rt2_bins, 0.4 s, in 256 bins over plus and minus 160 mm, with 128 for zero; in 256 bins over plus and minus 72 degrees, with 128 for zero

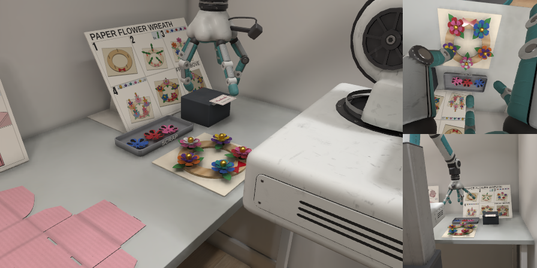R 438 -107 210, 1 0 -100, 76 65 1, 95, tips 0 -55 146, 113 -37 129, 33 45 147, -33 45 147, -113 -37 129. Base. Camera 16 496 442, 53 -72 -45, -80 -60 3

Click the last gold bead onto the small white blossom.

0 120 129 142 128 128 128 44 128 116 129 128 128 128 135 136 128 121 137 129 128 128 128 128 128 128
